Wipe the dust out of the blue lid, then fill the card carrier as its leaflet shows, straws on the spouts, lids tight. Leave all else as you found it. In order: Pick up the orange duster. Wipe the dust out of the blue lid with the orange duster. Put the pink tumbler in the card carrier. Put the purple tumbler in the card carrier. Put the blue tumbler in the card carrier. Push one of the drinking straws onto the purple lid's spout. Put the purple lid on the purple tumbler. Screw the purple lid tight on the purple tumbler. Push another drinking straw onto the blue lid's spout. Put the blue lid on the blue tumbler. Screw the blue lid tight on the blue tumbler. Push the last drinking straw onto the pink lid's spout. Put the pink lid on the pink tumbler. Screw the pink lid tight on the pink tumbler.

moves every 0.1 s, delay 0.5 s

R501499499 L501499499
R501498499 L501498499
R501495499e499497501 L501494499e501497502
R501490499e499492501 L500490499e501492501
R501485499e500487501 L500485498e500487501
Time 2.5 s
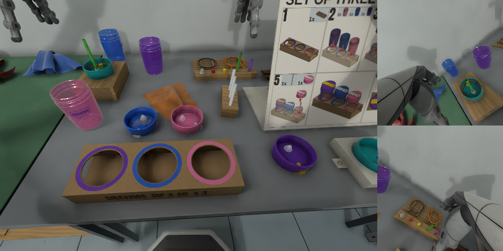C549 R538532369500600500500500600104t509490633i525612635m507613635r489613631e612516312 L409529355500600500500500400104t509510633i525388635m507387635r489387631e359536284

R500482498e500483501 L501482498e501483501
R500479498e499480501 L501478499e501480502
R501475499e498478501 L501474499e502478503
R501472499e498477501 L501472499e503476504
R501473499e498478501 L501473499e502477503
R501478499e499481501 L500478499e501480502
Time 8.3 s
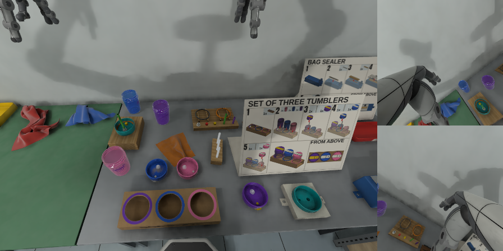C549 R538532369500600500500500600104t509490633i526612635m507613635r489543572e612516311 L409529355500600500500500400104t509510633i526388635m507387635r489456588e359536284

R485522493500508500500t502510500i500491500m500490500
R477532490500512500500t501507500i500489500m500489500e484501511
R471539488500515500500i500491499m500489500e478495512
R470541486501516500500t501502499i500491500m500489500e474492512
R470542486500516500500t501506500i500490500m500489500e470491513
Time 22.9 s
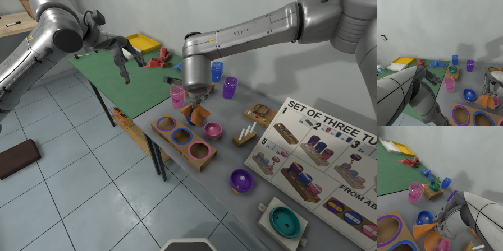C549 R509601371490599507530496595000t517541634i528550635m506551635r489546560e585514324 L459572375543590489483496401102t509508634i526391636m507389635r489457571e378571302

R522491517502484503500t503529487 L540535515499503489500
R521490517502484502500t503529487 L539536515499503489500
R520492517502484502500t503529487 L539536515500503489500
R516502514502487502500t503529487 L534537513500502491500
R511515511502490502500t503529487 L528540508500501494500
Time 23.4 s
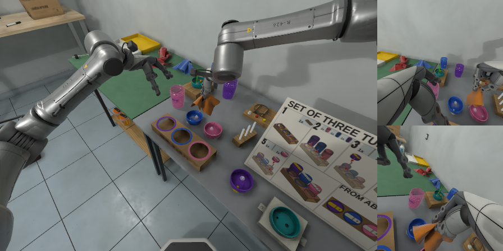C549 R518597379487599507504493600000t517541634i528551635m506551635r489546560e598514318 L479588382557580484477497403102t509508634i526391636m507389635r489457571e389585305

R503532506t503529487 L520542502500500496500
R497545501501498501500t503529487e491525512 L514542498
R494542498t503529487 L508536497
R495530498t503529487 L505525497
R497516498t503529487 L502513498
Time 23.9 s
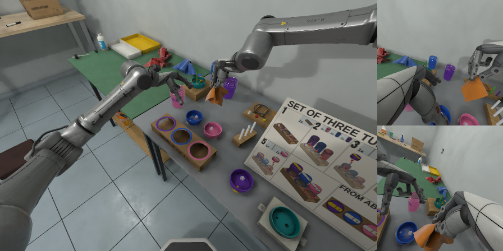C549 R529596389482598506475489596000t517541634i528551635m506551636r489546560e611520313 L501609390570567477470499405102t509508634i526391636m507389635r489457571e408600307

Rt503529487 L501504498
Rt503529487
R499498499500500500500t503529487
R499499499t503529487
Rt503529487
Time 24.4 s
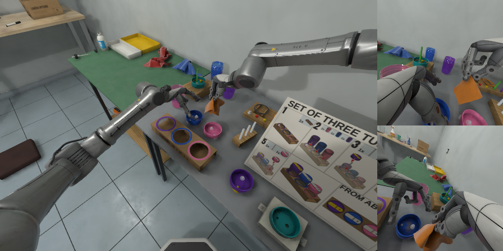C549 R528614390480598506471488595000t517541634i528551635m506551636r489546560e608529316 L507627390572565477470500405102t509508634i526391636m507389635r489457571e414607304

Rt503529487
R500499498t503529487
Rt503529487
R498499497t503529487 L499498498
Rt503529487
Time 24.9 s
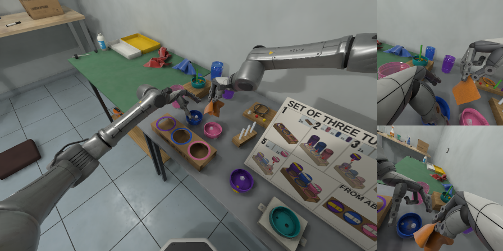C549 R528615390480598506471488595000t517541634i528551635m506551636r489546560e608529317 L507627390572565477470500405102t509508634i526391636m507389635r489457571e414607304

Rt503529487
Rt503529487
R500499499t503529487
Rt503529487
Rt503529487
Rt503529487
Rt503529487
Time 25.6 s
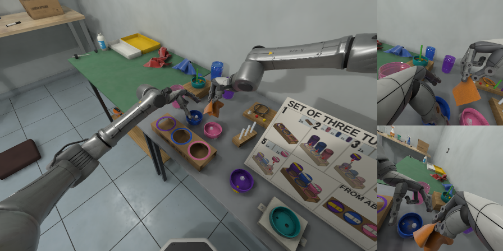C549 R527615390480598506471488595000t517541634i528551635m506551636r489546560e608529317 L507627390572566477470500405102t509508634i526391636m507389635r489457571e414607304

R496500498t503529487 L500501498
R492501498t503529487 L500505498
R484504499t503529487 L499512499500501500500
R476506500t503529487 L499518500
R471507500t503529487 L499522500
R470507499t503529487 L499523499
R475506498t503529487 L500519499
R482504498t503529487 L500513499
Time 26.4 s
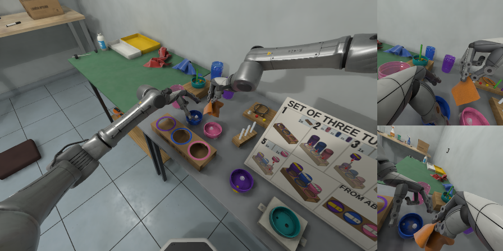C549 R525615390480598506471488595000t517541634i528551635m506551635r489546560e606530318 L507629390572566477470500405102t509508634i526391636m507389635r489457571e414608303

R490502498t503529487 L500507499
R496500499t503529487
Rt503529487
Rt503529487
Rt503529487
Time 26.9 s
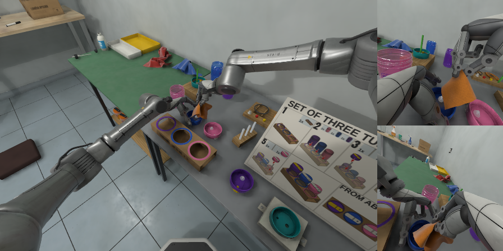C549 R512619390480598506471488595000t517541634i528551635m506551635r489546560e597534323 L507640390572565476469500405102t509508634i526391636m507389635r489457571e417610302

Rt503529487 Lt500498500m500502500
Rt503529487 Lt501494500i500502499m500506500
Rt503529487 Lt501491500i500506499m500509500
Rt503529487 Lt502490500i500507499m500511500
Rt503529487 Lt502490500m500511500
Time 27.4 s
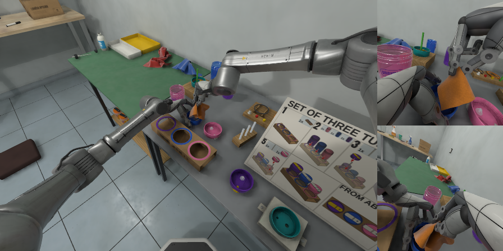C549 R510619390480598506471488595000t517541634i528551635m506551635r489546560e596534324 L507641390572565477469500405102t509508634i526391636m507389635r489457571e417611301

Rt503529487 Lt501495500i500505499m500505500
Rt503529487 Lt500501500m500499500
Rt503529487 Lt500498500i500501500m500501500
Rt503529487 Lt501488501i500503501m500505500r500499499
Rt503529487 Lt501478500i499508501m500510500r500500497
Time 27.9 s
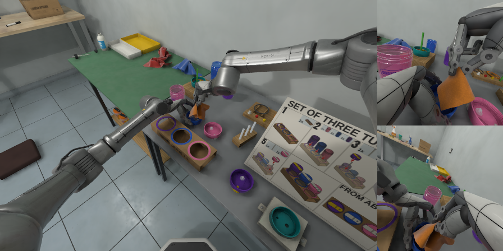C549 R510619390480598506471488595000t517541634i528551635m506551635r489546560e596534324 L507641390572566477469500405081t511497634i526399636m506401635r489457571e417611301

Rt503529487 Lt502473499i499512501m500512499
Rt503529487 Lt501475498m500513498r500500497
Rt503529487 Lt501476498r500500497
Rt503529487 Lt501476498i499512500r500500497
Rt503529487 Lt501476498m500513499r500499497
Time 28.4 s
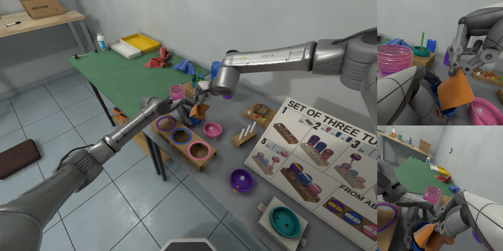C549 R510619390480598506471488595000t517541634i528551635m506551635r489546560e596534324 L507641390572566477469500405079t511495634i526400636m507401635r489456570e417611301

R499500498t503529487 Lt501476498r500499497
R496504498t503529487 Lt501476498r500499497
R491511498t503529487 Lt501476499r500499497
R489519498t503529487 Lt501476499
R490526498t503529487 Lt502474498i499513500m500514499r500499498
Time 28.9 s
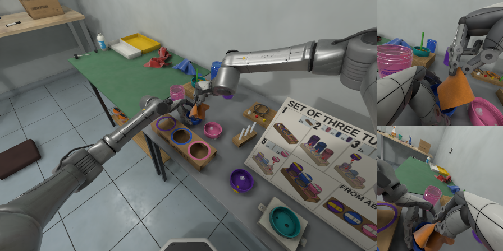C549 R510619390480598506471488595000t517541634i528551635m506551635r489546560e596534324 L507641390572565477469500405077t511495634i526401636m507401635r489457566e417611301

R493528497t503529487 Lt502473498r500499499
R497527497t503529487 Lt502473498r500499499
R498523497t503529487 Lt502473498
R498519497t503529487 Lt502473498
R497515497t503529487 Lt502473498
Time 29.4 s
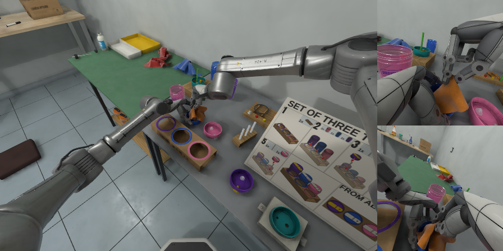C549 R506627390480598506471488595000t517541634i528551635m506551635r489546560e592540326 L507641390572566477469500405077t511495634i526402635m507402635r489455561e417611301

R497512497t503529487 Lt502473498
R498509497t503529487 Lt502473498
R499507497t503529487 Lt502473498
R501508494t503529487 Lt502474498
R505508491t503529487 Lt502474498
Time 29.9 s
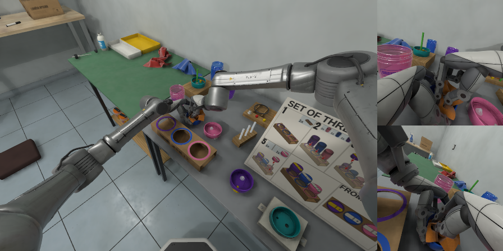C549 R505639389480598506471488595000t517541634i528551635m506551635r489546560e589549326 L507641390572566477469500405077t511495634i526402635m507402635r489454560e417611301

R509507492t503528487 Lt502474498
R513507495t503528487 Lt502473498
R514508501t503528487 Lt502473498
R513507506t503528487 Lt502473498
R510507510t503528487 Lt502473498
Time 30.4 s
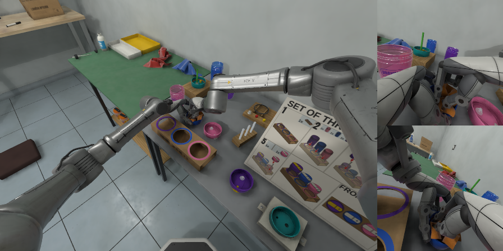C549 R505640389480598507471487595000t517542634i528551635m506551635r489546560e589551327 L507641390572566477469500405077t511495634i526402635m507402635r489454560e417611302

R506507513t503528487 Lt502474498
R501507513t503529487 Lt501475498
R497507512t503529487e485503505 Lt501477498
R493507508t504530488e484503505 Lt501478498
R491507504t504530487 Lt501478498
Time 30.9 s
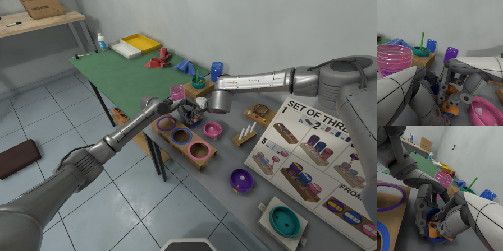C549 R509640390479598506471488595000t517541634i528551635m506550634r489546560e592550326 L508641391572566477469500405077t511493634i526400635m507400635r489454560e417611302

R490507497t504530488 Lt501478498
R491507491t504530487 Lt501478498
R494507487t504530487 Lt501478498
R498507485t503530487 Lt501477498
R503507485t503530487 Lt501475498
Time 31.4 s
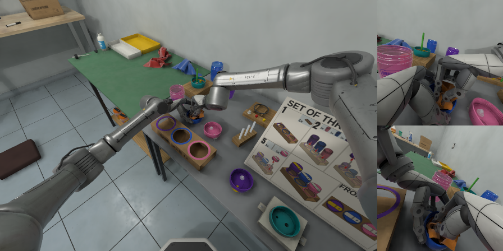C549 R506640393480598506472489595000t517540634i528550634m506548634r489546560e587549328 L507641391572566477470500405077t512490634i525396634m507397635r489454560e417611302

R508507487t503529487 Lt502474498
R512506491t503529487 Lt502474498
R515506495t503529487 Lt502474498
R514506501t503529487 Lt502474498
R513506506t503529487 Lt502474498
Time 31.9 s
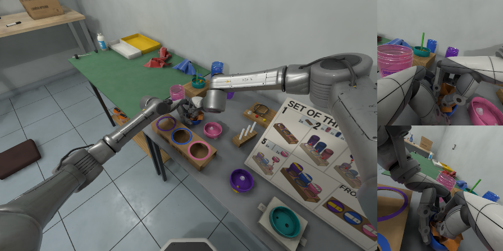C549 R504640389480598507471488595000t517541634i528550634m506549634r489546560e588550327 L507641390572566477469500405077t511494634i526401635m507401635r489454560e417611302

R509506510t503529487 Lt502474498
R505506511t503529487 Lt502474498
R501506512t503529487 Lt501475498
R497506511t503530487 Lt501477498
R493507507t504530487 Lt501478498i500518501
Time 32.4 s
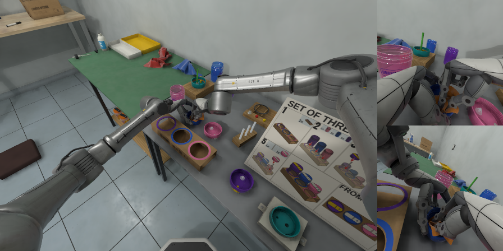C549 R509641388480598506471488595000t517541634i528550634m506549634r489546560e592549326 L507641390572566477469500405077t511494634i526401635m507401635r489454560e417611302

R490507502t504531487 Lt501479497i500519501m500520498
R490507497t504531487 Lt501479497
R491507492t504530487 Lt501479498
R494507487t504530487 Lt501477498i499517501m500517499
R498507485t504530487 Lt501476498i499514501m500515499
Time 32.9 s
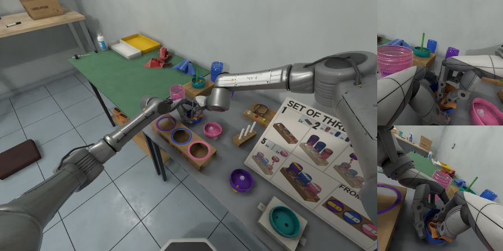C549 R508641392480598506471489595000t517540634i528550634m506547634r489546560e589548327 L507641392572566478470501405077t512490634i525396634m506397635r489454560e417610302

R503507485t503530487 Lt502475498m500513499
R508506487t503530487 Lt502474498i499511500
R511506491t503529487 Lt502473498m500512499
R513506495t503529487 Lt502473498i499514500m500514499
R513506500t503529487 Lt502473498
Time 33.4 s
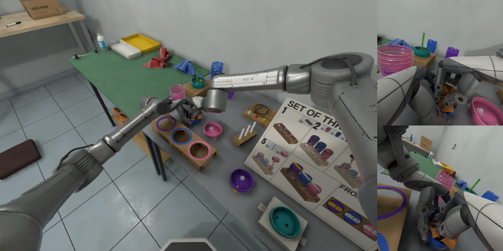C549 R505641389480598507471488595000t517540634i528550634m506549634r489546560e589549327 L507641390572566477469500405077t511495634i525401635m507401635r489454560e417611302

R512506505t503529487 Lt502473498
R508506508t503529487 Lt502473498
R505506510t503529487 Lt502474498
R500506509t503530487 Lt502474498
R496506508t503530488 Lt501475498
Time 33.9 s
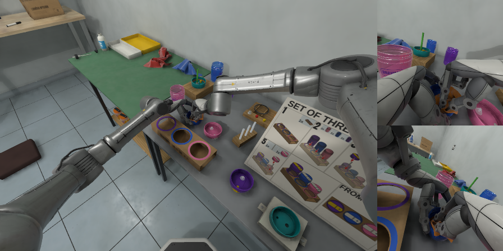C549 R508641386480598507471488595000t517541634i528550634m506549634r489546560e593550326 L507641390572565477469501405077t511495634i526401635m507402635r489454560e417611302

R496506506t504530487 Lt501476498
Rt504530487 Lt501476498
Rt504531487 Lt501477498
Rt504531487 Lt501477498
Rt504531487 Lt501477498
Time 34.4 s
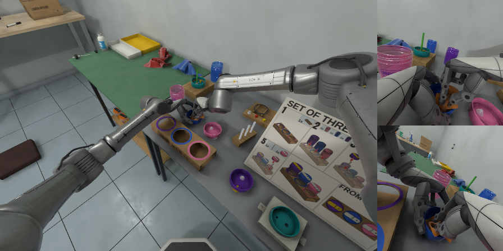C549 R509641390480598506471488595000t517540634i528550634m506548634r489546560e591548326 L507641391572566477470501405077t512492634i525399635m507399635r489454560e417611302

R498507501t504531487 Lt501477498
R494507500t504531487 Lt501477498
R491507498t504530487 Lt501477498
R491506493t504530487 Lt501477498
R493506489t504530487 Lt501477498
R497506487t504530487 Lt501475498i500515501
R501506487t504530487 Lt501474498m500514499
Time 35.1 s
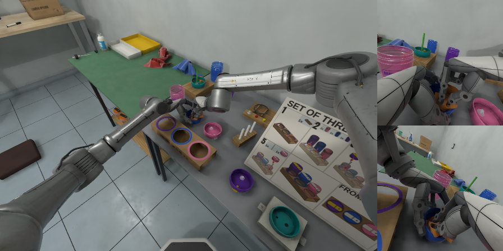C549 R508641391480598506472488595000t517540635i528550634m506548634r489546560e589549327 L506641391572566478470501405077t512492634i525398635m506399635r489454560e417611302

R505506488t503530487 Lt502473498m500514499
R508506490t503529487 Lt502473498i499513500
R510506494t503529487 Lt502473498
R512506498t503529487 Lt502472498
R511506502t503529487 Lt502472498
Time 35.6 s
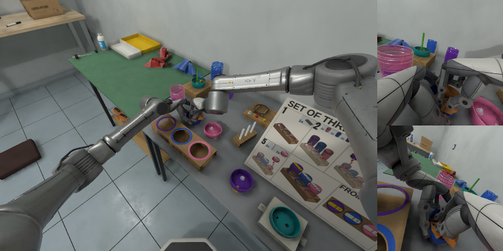C549 R506641387480598507471488595000t517541634i528550634m506549634r489546560e591550326 L507641390572566477469500405077t511495634i526402635m507402635r489454560e417611302

R509506506t503529487 Lt502472498
R506506508t503529487 Lt502472498
R502506509t503529487 Lt502473498
R498506509t503529487 Lt502474498m499514498
R494506506t503529487 Lt501474498
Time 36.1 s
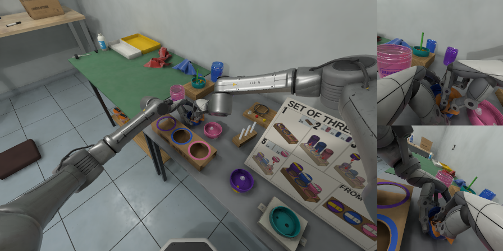C549 R509641386480598507471488595000t517541634i528550635m506550634r489546560e594549325 L508641390572565477469500405077t511496634i526403635m508402636r489454560e417611302

R492506503t503530487 Lt501476498i499516501m500516498
R490506499t504530487 Lt501476498
R491506495t504530487 Lt501476498
R493506491t503530487 Lt501476498
R496506488t503530487e499505500 Lt501475498
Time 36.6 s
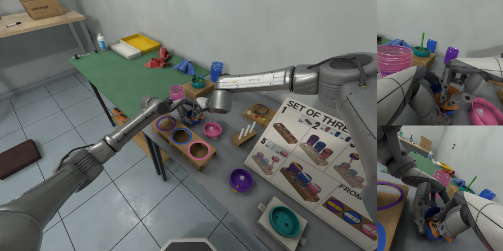C549 R509641390480598506471488595000t517540634i528550634m506548634r489546560e591549327 L507641391572566477470500405077t511493634i525399635m506399635r489454560e417611302

R500506487t503529487e502505499 Lt501474498i499514500
R505506488t503529487e505505498 Lt501473498i499513500m499513499
R508506491t503529487e507506497 Lt502473498m499514499
R511506494t503529487e505503498 Lt502473498
R512506498t503529487 Lt502472498
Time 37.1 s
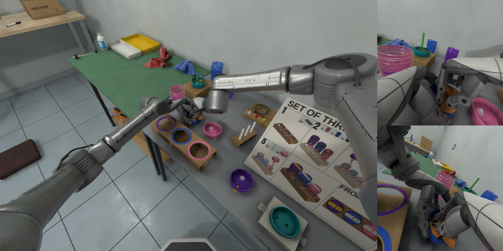C549 R506641388480598507471488595000t517541634i528550634m506549634r489546560e590549327 L507641391572566477469500405077t511495634i526402636m507402635r489454560e417611302

R511506502t503529487 Lt502472498
R509506506t503529487 Lt502472498
R506506508t503529487 Lt502472498
R502506509t503529487 Lt502473498
R498506509t503529487 Lt502473498
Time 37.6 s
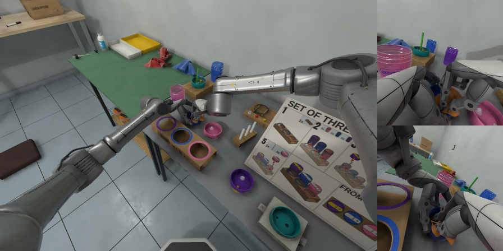C549 R509640386480598507471488595000t517541634i528550635m506550634r489546560e593548326 L508641390572565477469500405077t511496634i526403635m507403635r489454560e417611302

R494506506t503529487 Lt501474498
R491506503t503530487 Lt501476498i500516500
R490506499t504530487 Lt501476498
R491506495t504530487 Lt501476498
R494506491t503530487 Lt501476498
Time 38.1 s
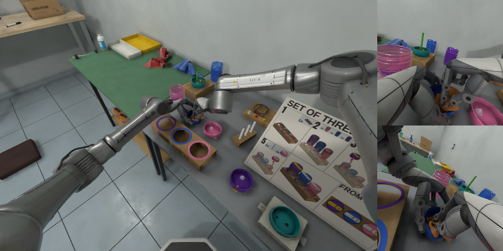C549 R510640389480598506471488595000t517540634i528550634m506548634r489546560e592548326 L507641391572566477469501405077t511494634i525400635m506401636r489454560e417611302

R496506488t503530487 Lt501475498
R499505489t503529487 Lt501474498i499514501
R500503494t503529487 Lt501473498i499513501m500513499
R501500499t503529487 Lt501473498
R502495503t503529487 Lt502473498m500513498
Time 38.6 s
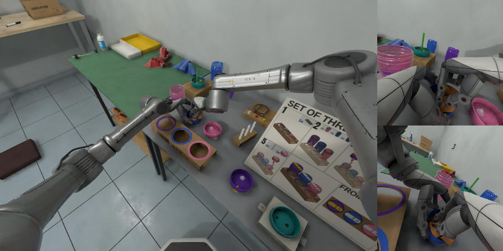C549 R506640389481598506472488595000t517541634i528550634m506549634r489546560e589548327 L507641391572566477469500405077t511494634i526401635m507401635r489454560e417611302

R502488506t503529487 Lt502473498
R502480505t503527489i494490495m499490494 Lt502473498
R503475502t502519493i495493497m499494496 Lt502473498
R506471500t501514496i496495498m500496498 Lt502473498
R514471500t501514496 Lt502473498
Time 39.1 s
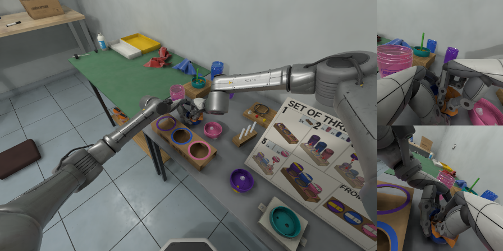C549 R506640387480598506471488595000t517541634i528550634m506549634r489546560e590548326 L507641390572565477469500405077t511495634i526402636m507402635r489454560e417611302

R525472500t502515495i496493497m501494497 Lt502473498
R536473500t502518493i496491496m499491495 Lt502473498
R543474500t502521492i496490496m498489494 Lt502473498
R540480498t503524490i495488495m498488493 Lt502473498
R530485499t503526489i494487494m498487492 Lt502473498
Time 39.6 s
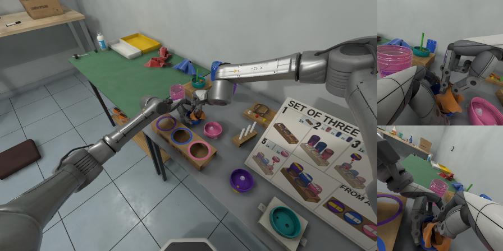C549 R509628389480598506471488595000t517541635i527552635m507551636r489546560e593538325 L507640390572565477469500405077t511495634i526402636m508402635r489454560e417610302

R518491499t503529487i495486494m499486492e508492494 Lt502473498
Rt503526489m501490494 Lt502473498
Rt502518493i503488495m500493496 Lt502473498
R499500498t501514495i504490496m500496497 Lt502473498
Rt501514495 Lt502473498
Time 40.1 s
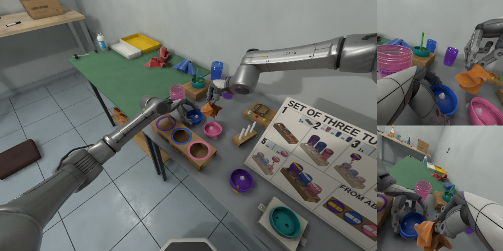C549 R527617390480598507472487595000t517541635i525552635m504550635r489546560e605529318 L507641390572566477469500405077t511495634i526402636m507402635r489454560e416611302

Rt501514495i499491497 Lt502473498
Rt501514495 Lt502473498
Rt501514495i497492497 Lt502473498
Rt501514495 Lt502473498
Rt501514495 Lt502473498
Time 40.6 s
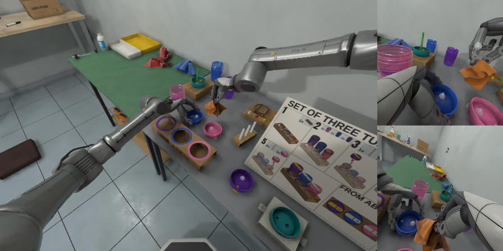C549 R530616390480598506471488595000t517541634i526553635m507550635r489546560e608527316 L507641390572565477469500405077t511495634i526402636m507402635r489454560e417611301

Rt501514495 Lt502473498
Rt501514495 Lt502473498
Rt501514495 Lt502473498
Rt501514495 Lt502473498
Rt501514495 Lt502473498
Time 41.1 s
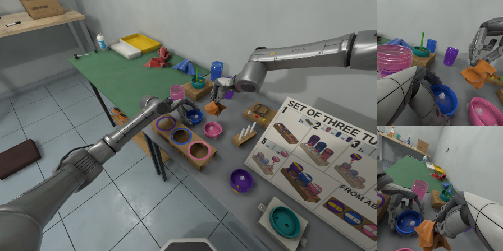C549 R530616390480598506471488595000t517541634i526553635m506550635r489546560e608527316 L507641390572565477469500405077t511495634i526402636m507402635r489454560e417611302

Rt501514495 Lt502473498
Rt501514495 Lt502473498
Rt501514495 Lt502473498
Rt501514495 Lt502473498
Rt501514495 Lt502473498
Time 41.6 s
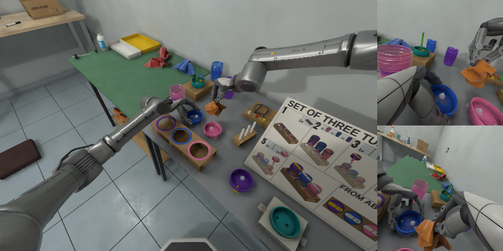C549 R530616390480598506471488595000t517541634i526553635m506550635r489546560e608527316 L507641390572565477469500405077t511495634i526402636m507402635r489454560e417611301

Rt501514495 Lt502473498
Rt501514495 Lt502473498
Rt501514495 Lt502473498
Rt501514495 Lt502473498
Rt501514495 Lt502473498
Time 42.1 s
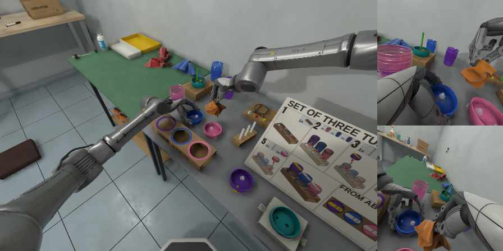C549 R530616390480598506471488595000t517541634i526553635m506550635r489546560e608527316 L507641390572565477469500405077t511495634i526402636m507402635r489454560e417611302

Rt501514495 Lt502473498
Rt501514495 Lt502473498
Rt501514495 Lt502473498
Rt501514495 Lt502473498
Rt501514495 Lt502473498
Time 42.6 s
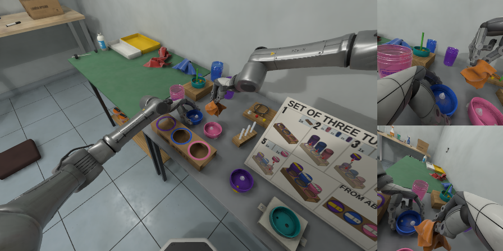C549 R530616390480598506471488595000t517541634i526553635m506550635r489546560e608527316 L507641390572565477469500405077t511495634i526402636m507402635r489454560e417611302

R498500498t501514495 Lt502473498
R491502498500500498500t501514495 Lt502473498
R482505499500499496500t501514495 Lt502473498
R467510500500498494500t501515495i497491497m499494497 Lt502473498
R457514500499498492500t501514495i497492497 Lt502473498
R454517500499498491500t501515495 Lt502473498
R459518499500498492500t502518493i496491496m500493496 Lt502473498
R472521498501499494500t502521492i496489496m500491495 Lt502473498
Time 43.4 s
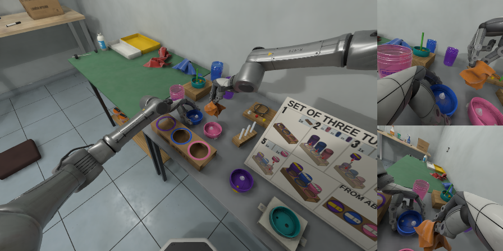C549 R526617390482598506470489595000t517541634i526553635m506550635r489546560e604527318 L507641390572566477469500405077t511495634i526402636m507402635r489454560e416611302

R485523498501499497500t503524490i496488494m500490494 Lt502473498
R494525498t503526489i495486494m499489493 Lt502473498
R498524498500500500500t503524490i495488495m500490494 Lt502473498
R499520498t501515495i497491497m501494497 Lt502473498
R498516497t501513496m500495498 Lt502473498
